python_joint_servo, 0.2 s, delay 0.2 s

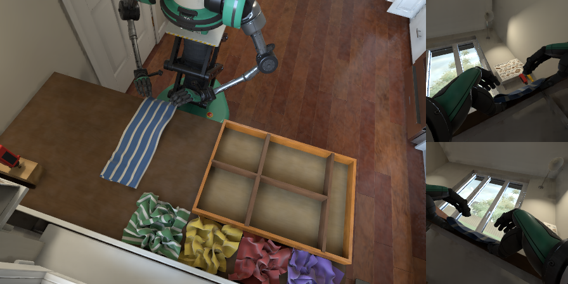R joints -11 34 -29 98 15 53 3, 399 -96 744, 80 56 -21, 17 12 98, 44, tips 15 17 124, 21 77 126, 4 75 126, -13 76 122, -27 80 110. L joints 14 41 -66 97 -132 -59 155, 399 27 744, 80 -57 -21, -17 12 -98, 42, tips 15 -18 124, 21 -75 125, 4 -75 125, -12 -76 122, -28 -78 109. Torso joints 190. Base. Camera 1080 362 1764, -47 -8 -88, -30 95 7
right.servo_j([-0.186, 0.592, -0.512, 1.705, 0.263, 0.924, 0.047])
right.gripper.move(0.044)
right.move_thumb(0.015, 0.017, 0.124)
right.move_index(0.021, 0.077, 0.126)
right.move_middle(0.004, 0.075, 0.126)
right.move_ring(-0.013, 0.076, 0.122)
right.move_little(-0.027, 0.080, 0.110)
left.servo_j([0.245, 0.719, -1.148, 1.686, -2.308, -1.034, 2.701])
left.gripper.move(0.042)
left.move_thumb(0.015, -0.018, 0.124)
left.move_index(0.021, -0.075, 0.125)
left.move_middle(0.004, -0.075, 0.125)
left.move_ring(-0.012, -0.076, 0.122)
left.move_little(-0.028, -0.078, 0.109)
torso.move(0.190)
base.move(0.000, 0.000, 0.000)

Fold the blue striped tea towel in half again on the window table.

right.servo_j([-0.180, 0.587, -0.517, 1.687, 0.260, 0.934, 0.049])
right.gripper.move(0.029)
right.move_thumb(0.015, 0.023, 0.124)
right.move_index(0.021, 0.067, 0.126)
right.move_middle(0.004, 0.065, 0.126)
right.move_ring(-0.013, 0.068, 0.122)
right.move_little(-0.027, 0.075, 0.110)
left.servo_j([0.248, 0.712, -1.152, 1.670, -2.312, -1.040, 2.707])
left.gripper.move(0.031)
left.move_thumb(0.015, -0.022, 0.124)
left.move_index(0.021, -0.067, 0.125)
left.move_middle(0.004, -0.069, 0.125)
left.move_ring(-0.012, -0.068, 0.122)
left.move_little(-0.028, -0.071, 0.109)
